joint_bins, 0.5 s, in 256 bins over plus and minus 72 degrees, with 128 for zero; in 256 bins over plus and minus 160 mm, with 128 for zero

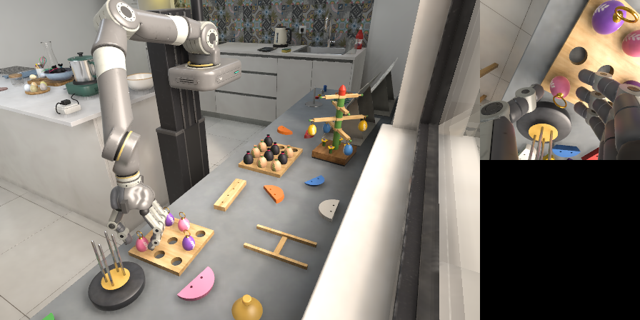R joints 95 73 34 78 -64 47 -85, 252 -624 856, 4 -7 -100, 86 51 0, 51, tips 0 -38 176, 30 36 178, 0 36 178, -30 36 178. Torso joints 922. Base. Camera 840 -1044 1451, -45 76 -48, 87 49 -3

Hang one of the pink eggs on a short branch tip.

128 131 129 126 126 128 129 86 128 128 128 128 128 128 128 128 128 128 128 128 127 128 128 128
